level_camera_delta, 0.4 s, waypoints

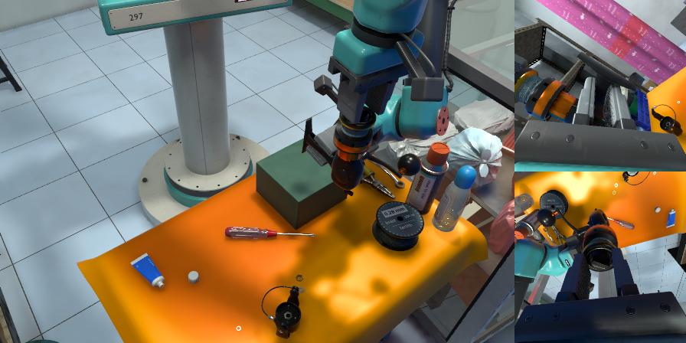R 139 345 471, -4 100 3, -87 -2 -49, 31. L 104 457 508, -69 -21 -70, -38 92 10, 16. Camera 731, 0 71 71, 100 0 0

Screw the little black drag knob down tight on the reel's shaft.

R500499500500479499500 L500499500500500500484
